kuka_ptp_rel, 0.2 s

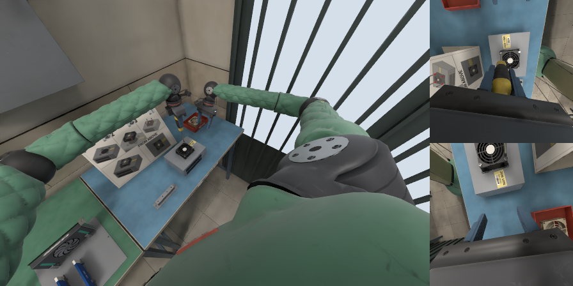R joints 38 64 -46 105 93 -82 -76, 680 -401 164, -11 41 -90, 96 28 1, 66. L joints 74 4 -81 93 73 -97 -6, 674 -254 261, 0 -1 -100, -100 3 0, 29. Torso joints 876. Base. Head -38 50. Camera 126 -56 770, 50 -39 -77, -62 -79 0

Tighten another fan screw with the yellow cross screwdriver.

L: PTP_REL {A1 -1.46, A2 -0.20, A3 1.76, A4 -0.13, A5 -1.46, A6 -1.42, A7 22.13}
L: GRIP(0.0)
